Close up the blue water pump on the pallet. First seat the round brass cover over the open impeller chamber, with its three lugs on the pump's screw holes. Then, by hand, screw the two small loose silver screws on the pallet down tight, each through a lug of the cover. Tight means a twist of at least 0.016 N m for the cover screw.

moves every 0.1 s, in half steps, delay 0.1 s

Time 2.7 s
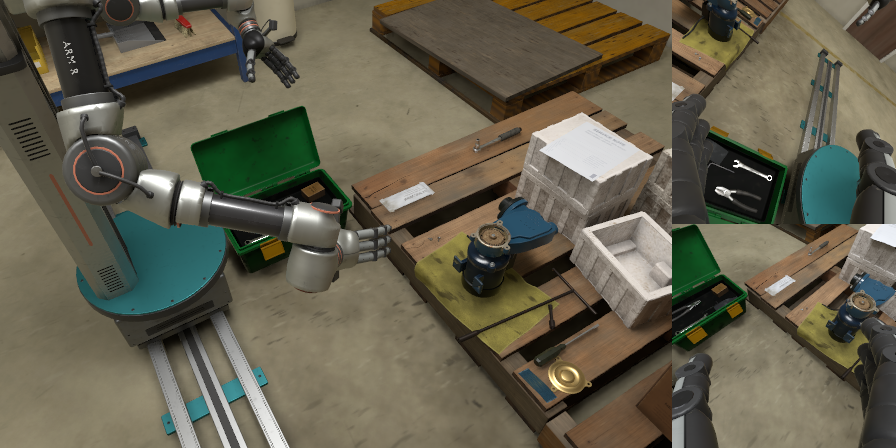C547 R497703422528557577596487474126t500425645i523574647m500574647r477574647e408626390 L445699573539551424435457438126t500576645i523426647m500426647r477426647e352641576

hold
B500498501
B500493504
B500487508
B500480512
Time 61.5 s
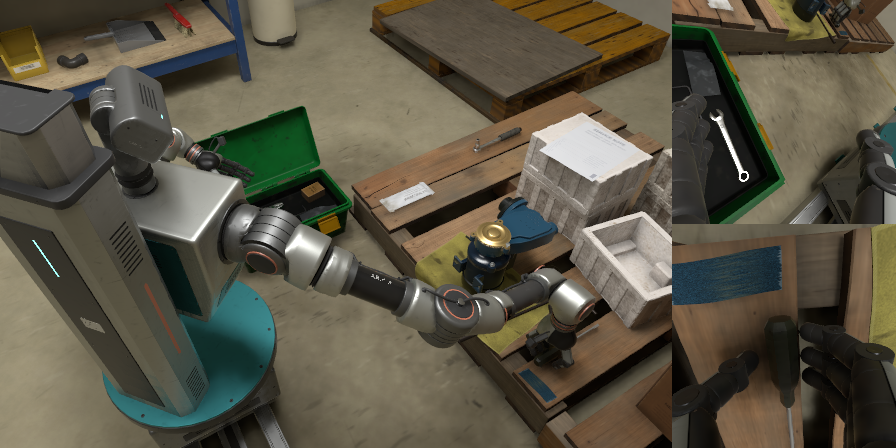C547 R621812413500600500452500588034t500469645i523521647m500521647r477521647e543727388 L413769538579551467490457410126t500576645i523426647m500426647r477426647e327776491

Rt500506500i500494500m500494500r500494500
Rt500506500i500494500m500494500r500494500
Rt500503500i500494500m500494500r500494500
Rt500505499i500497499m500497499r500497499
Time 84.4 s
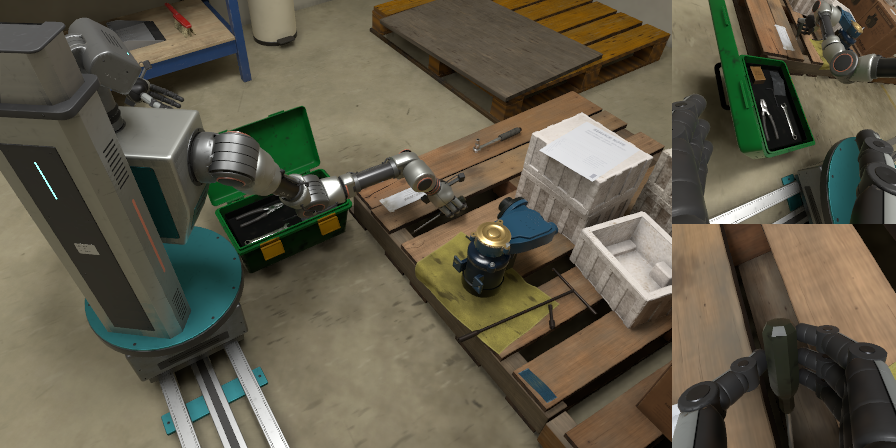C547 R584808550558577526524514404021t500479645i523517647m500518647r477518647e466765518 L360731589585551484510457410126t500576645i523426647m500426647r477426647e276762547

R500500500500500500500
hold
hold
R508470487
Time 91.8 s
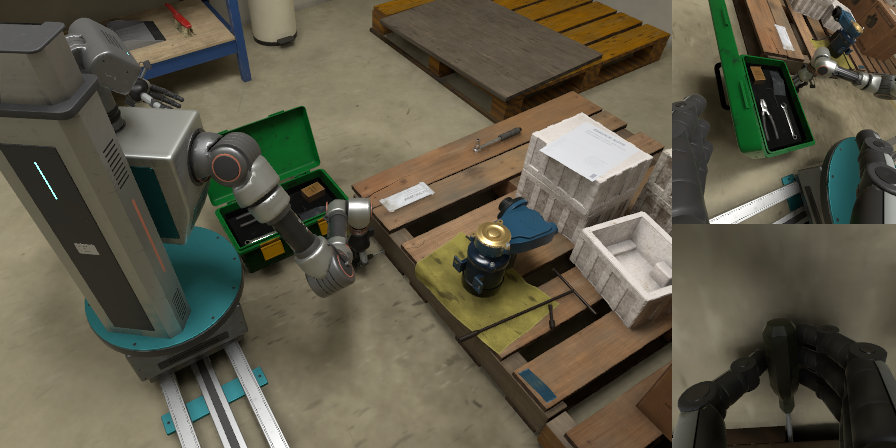C547 R501847525494600497453500588021t500479645i523517647m500518647r477518647e483765448 L360731589585551484510457410126t500576645i523426647m500426647r477426647e276762547

R521498511
hold
R504498503
hold
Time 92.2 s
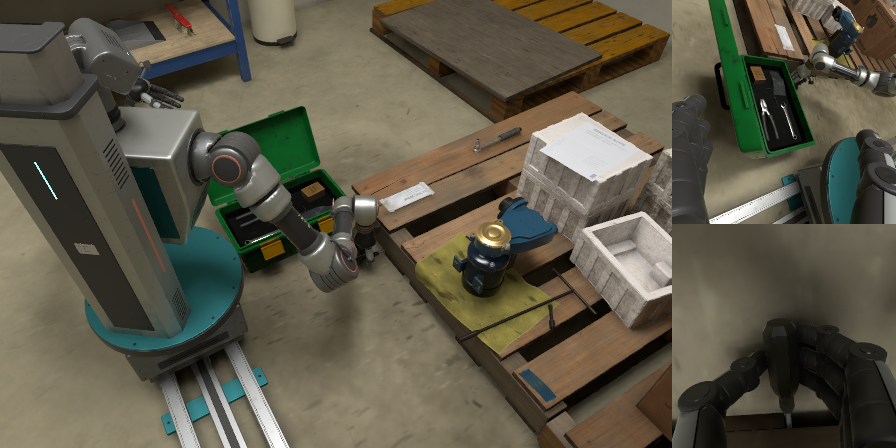C547 R506847528494600497453500588021t500479645i523517647m500518647r477518647e485765451 L360731589585551484510457410126t500576645i523426647m500426647r477426647e276762547

hold
R505500493500486500500
R508500485500474500500
R511500481500472500500
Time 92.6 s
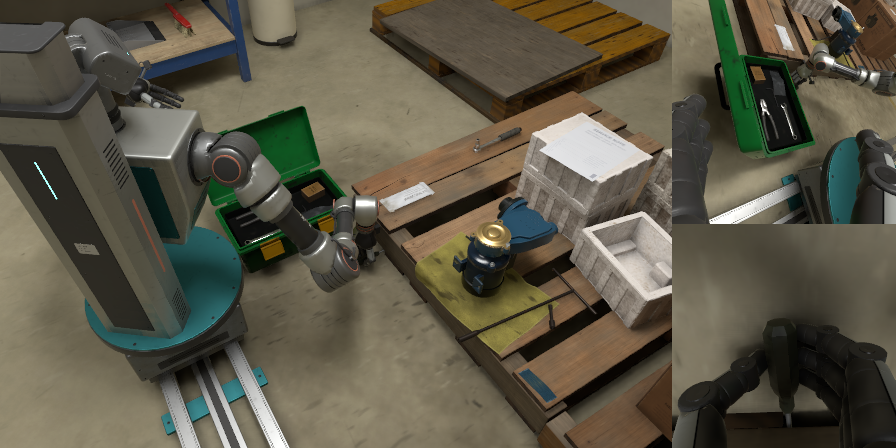C547 R507847527495600497447500585021t500479645i523517647m500518647r477518647e486764451 L360731589585551484510457410126t500576645i523426647m500426647r477426647e276762547

R513500482500472500500
R512500484500470500500e516484490
R514498486500470500500e515484492
R516498486500472500500
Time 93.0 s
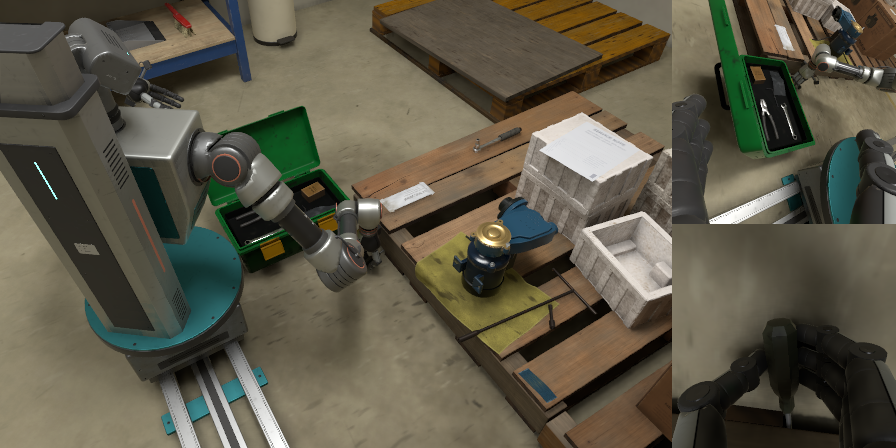C547 R509847523496600496429500571021t500479645i523517647m500518647r477518647e490760448 L360731589585551484510457410126t500576645i523426647m500426647r477426647e276762547

R516500484500472500500
R516500486500472500500
R516500488500472500500
R518500490500472500500
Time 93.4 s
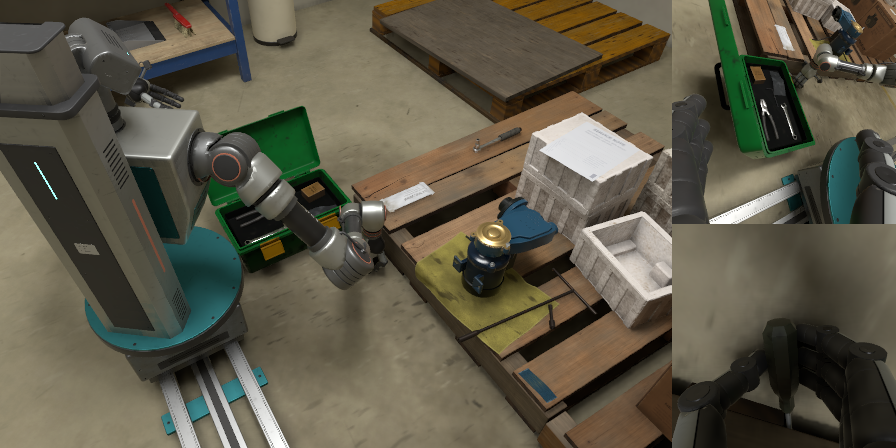C547 R513847519497600495414500552021t500479645i523517647m500518647r477518647e495755447 L360731589585551484510457410126t500576645i523426647m500426647r477426647e276762547

R518498490500472500500
R511498491500474500500
R505500493500478500500
R499500494500482500500
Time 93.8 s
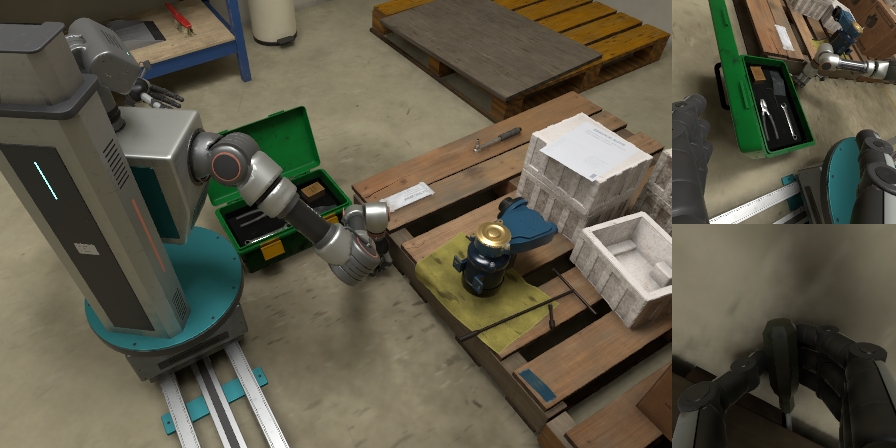C547 R516847518498600494407500536021t500479645i523517647m500518647r477518647e498752447 L360731589585551484510457410126t500576645i523426647m500426647r477426647e276762547

R495498495500484500500
R492498497500486500500
R492500497500486500500
R493500495500484500500
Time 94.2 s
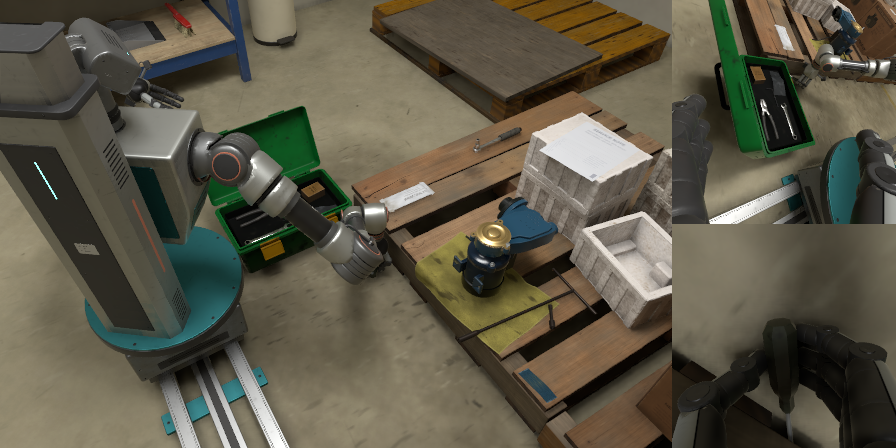C547 R514847517499600494403500524021t500479645i523517647m500518647r477518647e500750446 L360731589585551484510457410126t500576645i523426647m500426647r477426647e276762547

R493500495502484500500
R493500495502486500500
R495500493500486500500
R495498495500484500500
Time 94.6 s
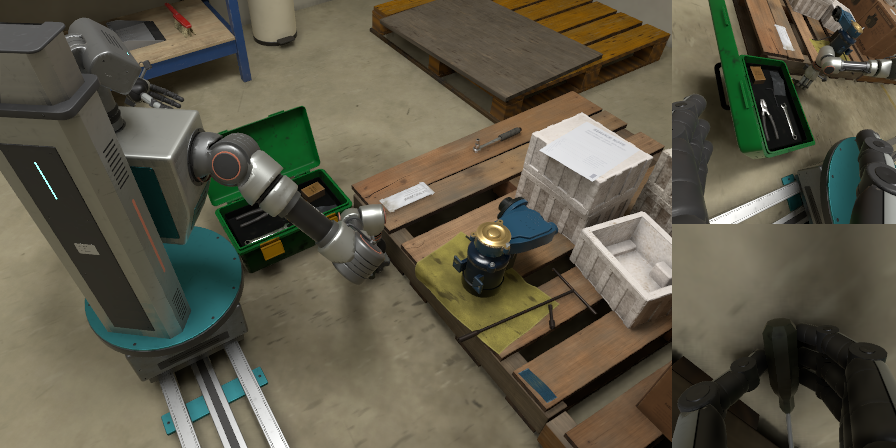C547 R513847516499600494401500513021t500479645i523517647m500518647r477518647e501748445 L360731589585551484510457410126t500576645i523426647m500426647r477426647e276762547

R495498495500484500500e502496498
R495500493500484500500
R497500494500482500500
R499500492500480500500
